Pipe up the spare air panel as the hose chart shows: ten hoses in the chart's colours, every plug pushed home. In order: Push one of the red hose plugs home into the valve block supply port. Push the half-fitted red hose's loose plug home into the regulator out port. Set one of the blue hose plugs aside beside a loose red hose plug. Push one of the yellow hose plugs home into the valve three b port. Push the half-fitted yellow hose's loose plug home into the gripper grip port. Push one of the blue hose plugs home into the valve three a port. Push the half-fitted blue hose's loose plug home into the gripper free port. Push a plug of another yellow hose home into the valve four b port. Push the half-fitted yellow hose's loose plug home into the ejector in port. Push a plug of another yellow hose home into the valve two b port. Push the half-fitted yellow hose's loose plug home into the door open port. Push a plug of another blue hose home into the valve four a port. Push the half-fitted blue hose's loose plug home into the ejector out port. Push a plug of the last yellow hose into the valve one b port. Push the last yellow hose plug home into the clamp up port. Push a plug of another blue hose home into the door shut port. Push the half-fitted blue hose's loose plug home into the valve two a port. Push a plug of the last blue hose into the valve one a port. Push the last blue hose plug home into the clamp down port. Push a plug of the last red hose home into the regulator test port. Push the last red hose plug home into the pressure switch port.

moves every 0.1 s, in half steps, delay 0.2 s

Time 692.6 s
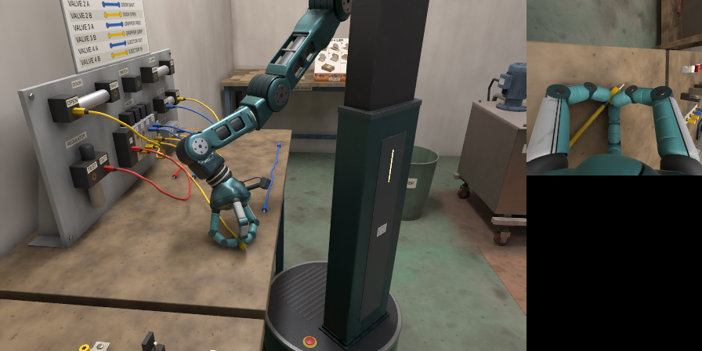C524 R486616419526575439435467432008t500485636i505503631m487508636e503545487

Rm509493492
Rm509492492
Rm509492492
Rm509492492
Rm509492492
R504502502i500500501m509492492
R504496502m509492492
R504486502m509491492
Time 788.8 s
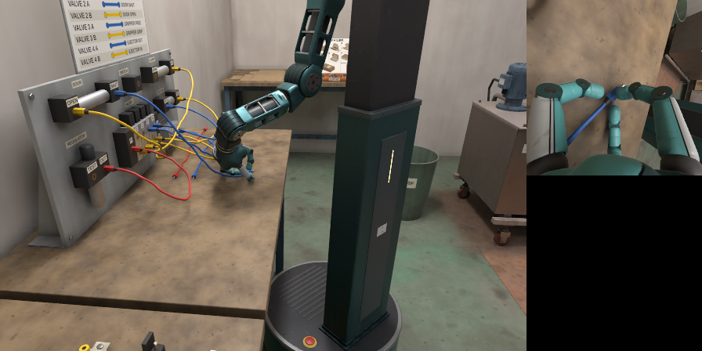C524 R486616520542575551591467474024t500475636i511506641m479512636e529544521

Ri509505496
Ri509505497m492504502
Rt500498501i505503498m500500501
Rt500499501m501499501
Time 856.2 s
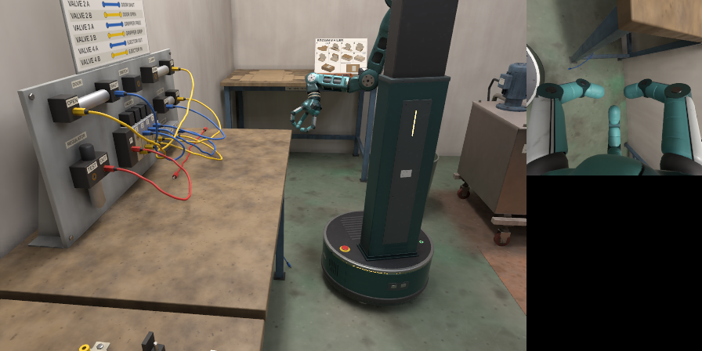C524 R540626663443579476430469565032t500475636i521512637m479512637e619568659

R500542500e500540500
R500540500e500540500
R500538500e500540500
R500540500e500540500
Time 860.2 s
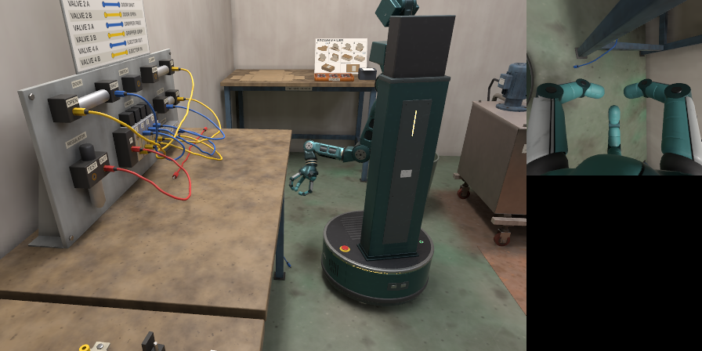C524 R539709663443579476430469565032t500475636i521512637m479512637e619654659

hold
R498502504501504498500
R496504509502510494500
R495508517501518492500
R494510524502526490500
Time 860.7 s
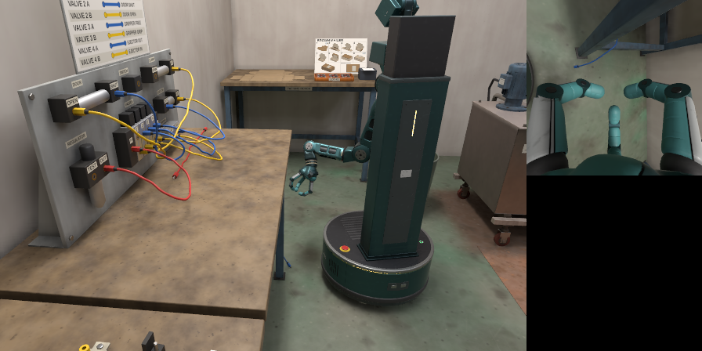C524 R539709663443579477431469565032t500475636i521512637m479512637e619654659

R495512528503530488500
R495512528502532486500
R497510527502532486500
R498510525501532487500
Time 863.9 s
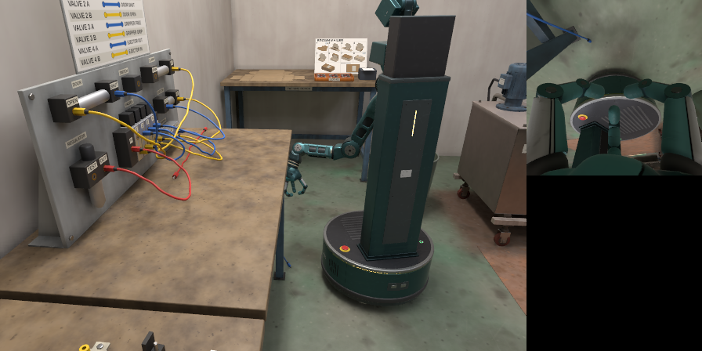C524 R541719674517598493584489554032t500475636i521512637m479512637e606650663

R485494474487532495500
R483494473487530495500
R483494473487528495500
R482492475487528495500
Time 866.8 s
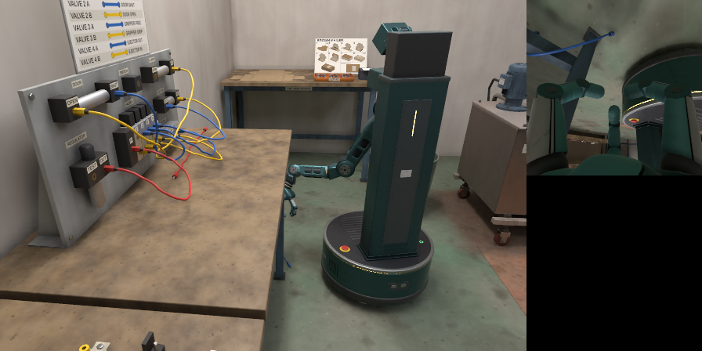C524 R532745660517591463599485508032t500475636i521512637m479512637e602674663

R500540500e502542501
R500542500e500542500
R500540500e500542500
R500542500e500542500
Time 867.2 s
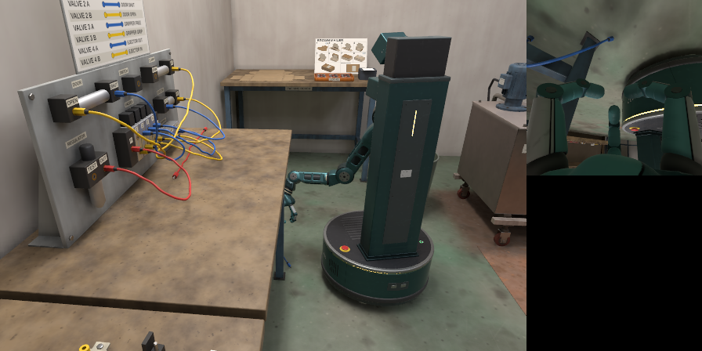C524 R532754660516591463599486508032t500475636i521512637m479512637e602684663

R500542500e502542501
R500542500e500542500
R500540500e502542501
R500540500e500542500
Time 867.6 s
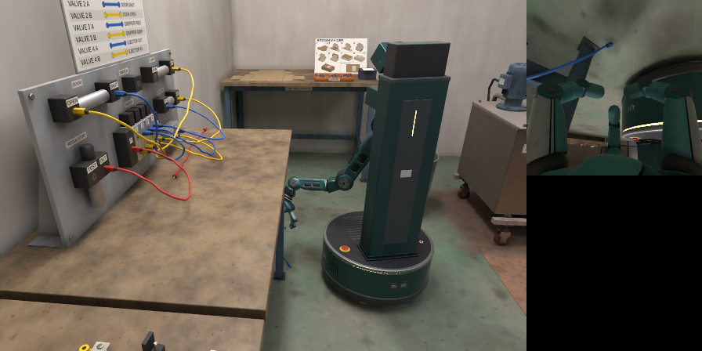C524 R532763660516591463599486508032t500475636i521512637m479512637e602693663

R500542500e500542500
R500542500e500542500
R500542500e500542500
R500540500e502542501
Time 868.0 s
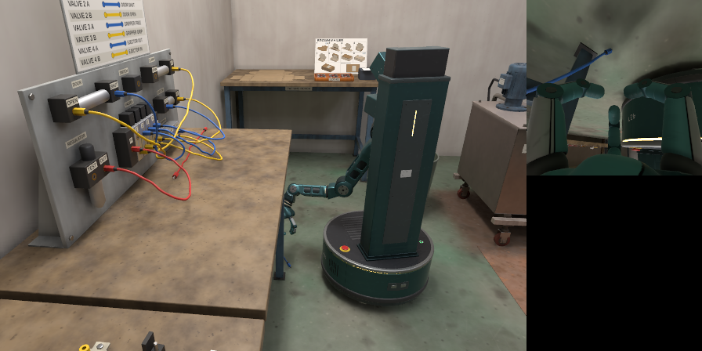C524 R533772660517591463599485508032t500475636i521512637m479512637e602702663

R500542500e502542501
R500542500e500542500
R500542500e500542500
R500540500e500542500
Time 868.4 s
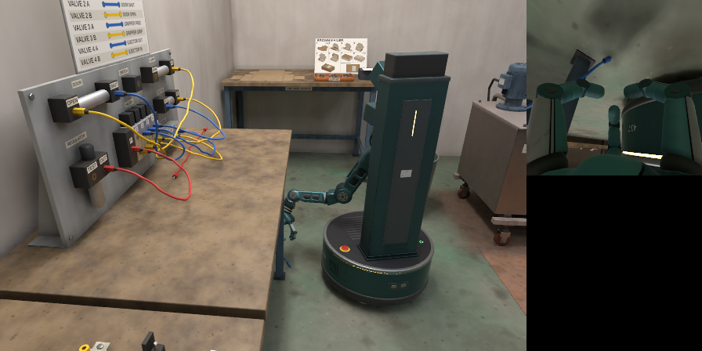C524 R533782660517591463599485508032t500475636i521512637m479512637e602711663

R500540500e502542501
R500540500e502542501
R500536500e503544499
R500528500e503542499
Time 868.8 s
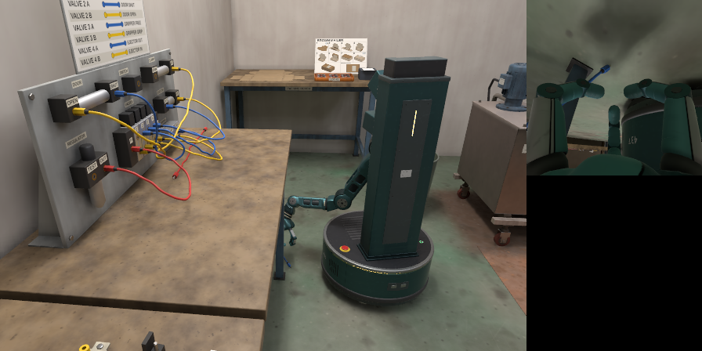C524 R532791660516591463599486508032t500475636i521512637m479512637e602721663

R500520500e503528499
R500512500e500514500
R500506500
hold
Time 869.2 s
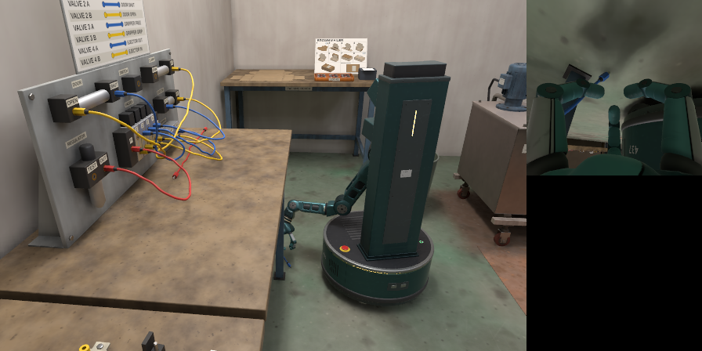C524 R532796660516591463599486508032t500475636i521512637m479512637e602729662

hold
hold
R499508497
R499514493
R496520488499500502500
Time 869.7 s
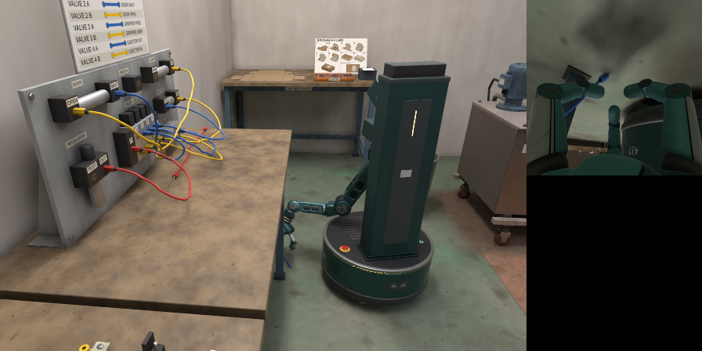C524 R532796660517591463599485508032t500475636i521512637m479512637e602729662

R495524485
R496526483
R495526481
R495526481
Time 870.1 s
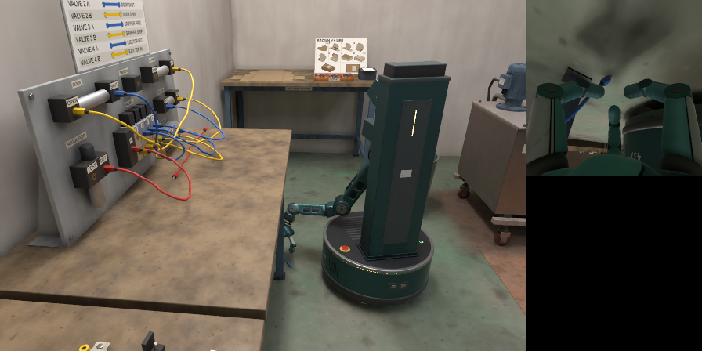C524 R532801658516591462599486508032t500475636i521512637m479512637e601729662

R495524481
R495522476
R495520476
R495516481
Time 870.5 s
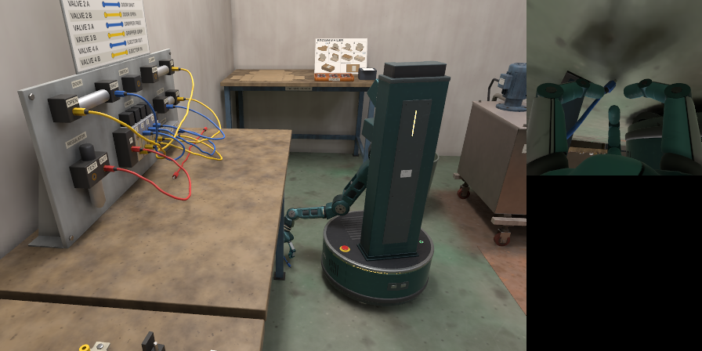C524 R531806654516591463599486508032t500475636i521512637m479512637e599728661

R496512483
R496508488
R499506493
R500502496
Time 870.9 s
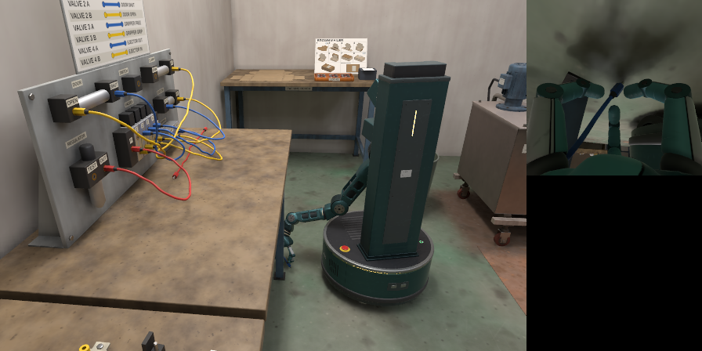C524 R530810649516591463599486508032t500475636i521512637m479512637e597727659

hold
hold
hold
R499500497t500506500i496497500m505497500
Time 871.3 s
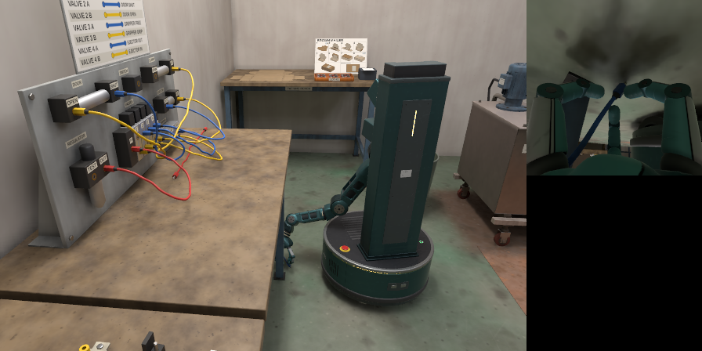C524 R530810648516591463599486508032t500475636i521512637m479512637e596727659

hold
R499498497t500506500i496497500
Rt500504500i495497500m505497500
Rt500503500m505497500
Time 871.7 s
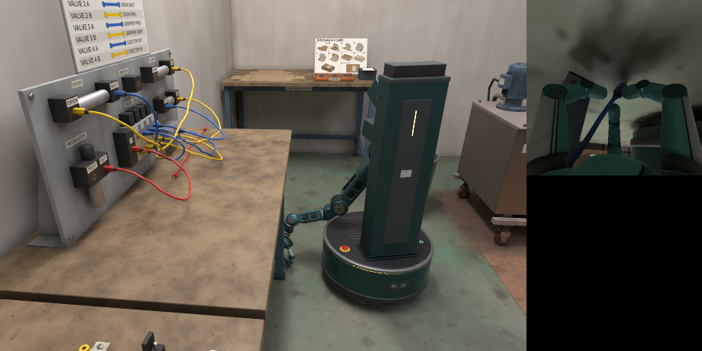C524 R529810647516591463599486508023t500481637i518510637m483510637e596727659

Rt500503500i495497500m505497500
Rt500504500i495497500m505497500
Rt500504500i495497500m505497500
Rt500504500i495497500m505497500
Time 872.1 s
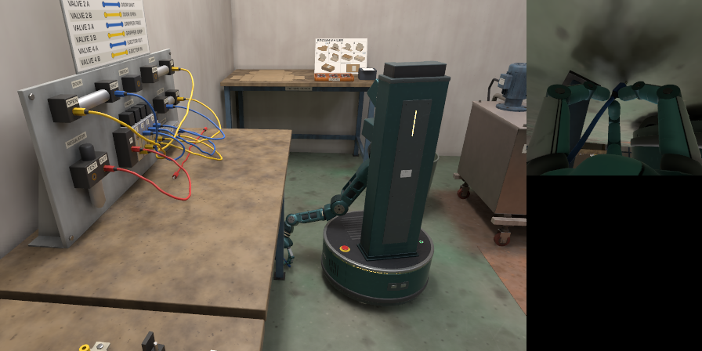C524 R529810647516591463599486508013t500485637i513507637m488507637e596727659

Rt500505500i499500499m501500499
R500502500t500506499
Rt500502498i496498497m504497497
Rt500503496i494496496m508495495
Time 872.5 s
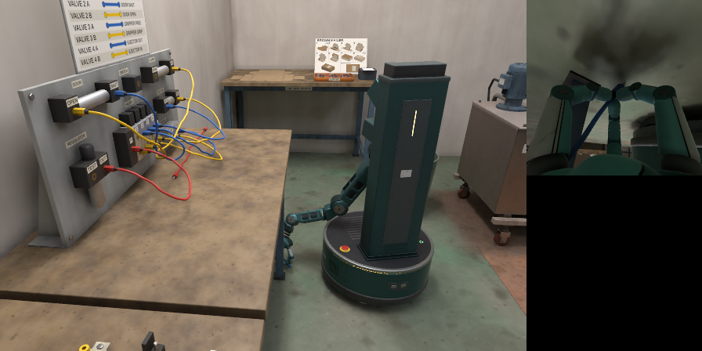C524 R529810647516591463599486508008t500488638i511506638m490506638e596727659

Rt500503497
hold
hold
hold
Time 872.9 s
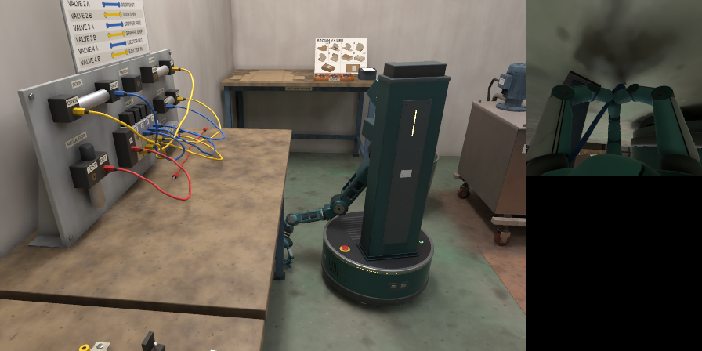C524 R529810647516591462599486508004t500489637i507504635m490506637e596727659

hold
hold
hold
R501492503
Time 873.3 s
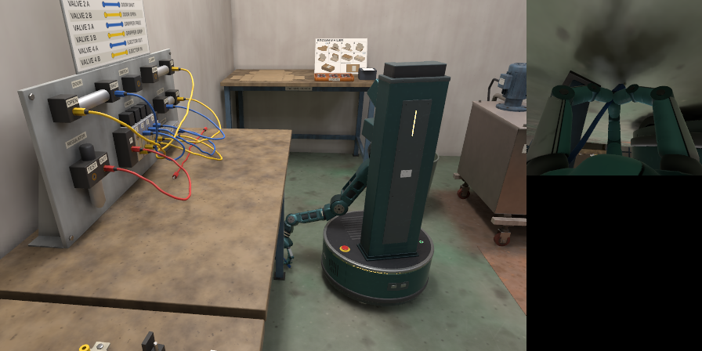C524 R529810647516591462599486508003t500489637i507504634m490506637e596727659

R501482507
R503470514
R504464521
R507462525
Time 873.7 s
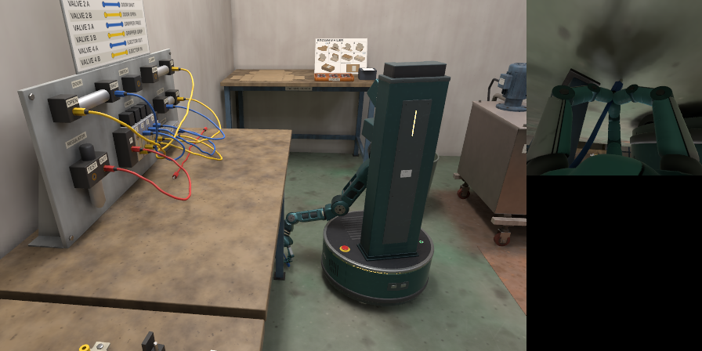C524 R530808648516591463599486508003t500489637i506504634m491505637e597728659

R507464525
R505470524
R504478521
R503484514500500500500
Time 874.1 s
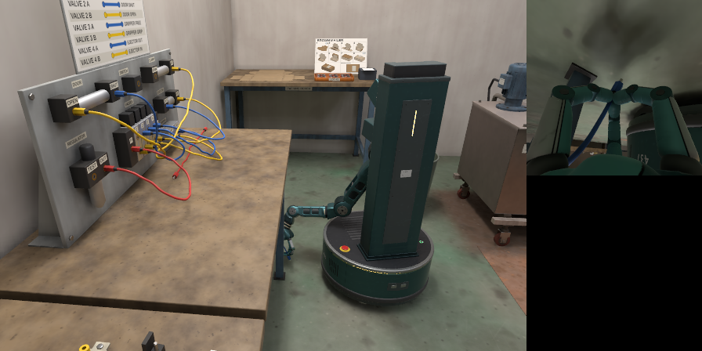C524 R531800654515591463599487508003t500489637i506504634m491505637e601729660

R502490510
hold
hold
hold
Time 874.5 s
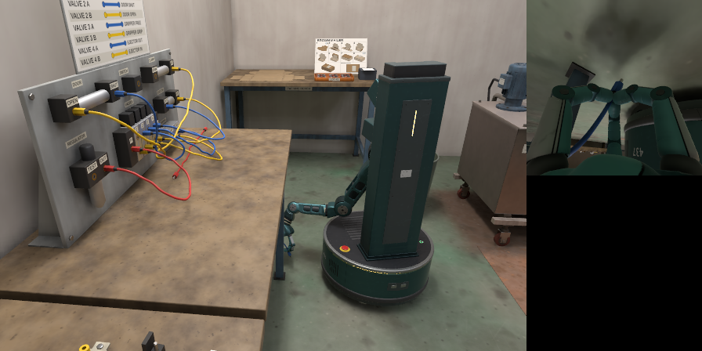C524 R531797657515591463599487508003t500489637i506504634m491505637e602730661

R502498505504498500500
R504496512508494501500
R506494522514492502500
R508492532522490500500
R510492539527488498500
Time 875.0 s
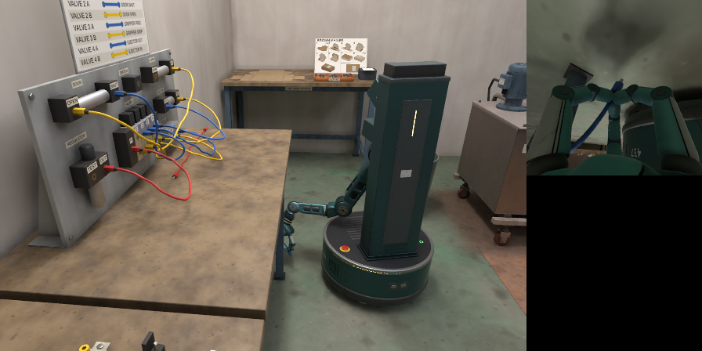C524 R532796658516593466599487510003t500489637i506504634m491505637e603730661

R510490543529488499500
R512488544529490499500
R512488544530490500500
R512488544531490498500
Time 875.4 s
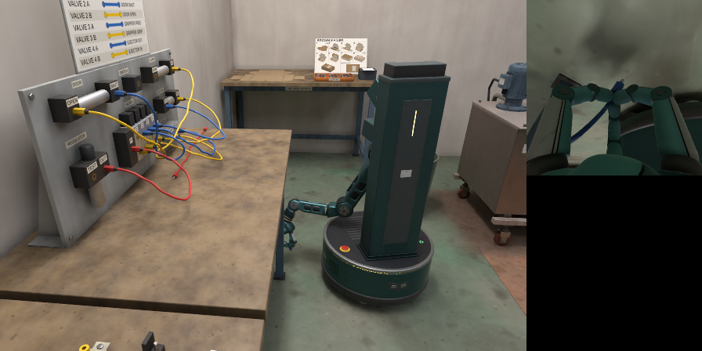C524 R534795667518597485598484515003t500489637i506503634m491505637e604731660

R512488544529492497500
R512486544529492499500
R512484544530492500500
R512484544531492498500
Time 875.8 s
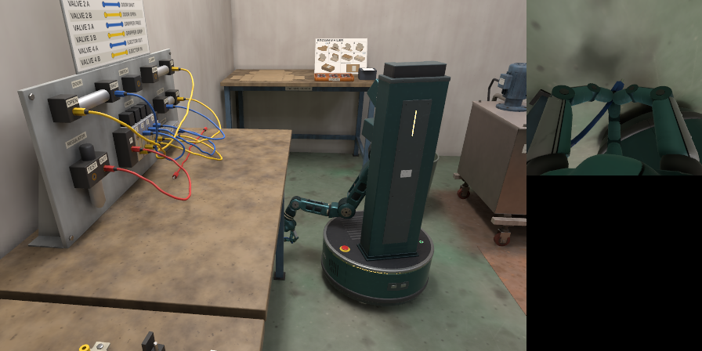C524 R536792677519598508596480517003t500489637i506503634m491505637e606732659

R512482544531492498500
R513480542531492498500
R514478540531492498500
R514478540531492498500
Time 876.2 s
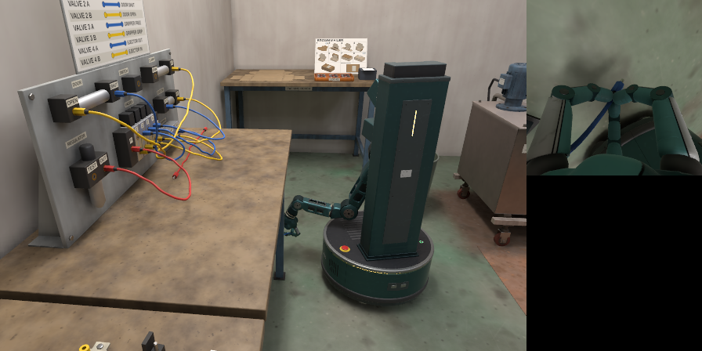C524 R539788688518593532595475518003t500489637i506504634m491505637e609733657

R514476538532492496500
R512474538532490496500
R511472535531490498500
R513472531530490495500
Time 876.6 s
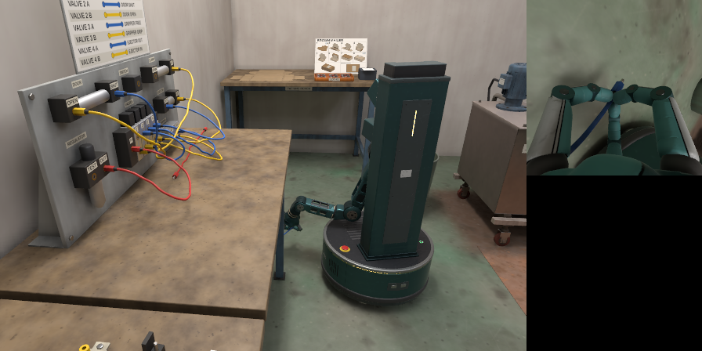C524 R542783697517583554594469517003t500489637i506504634m491505637e613734656

R509468530532490496500
R510470528529492497500
R510472524528492496500
R506476518523492497500
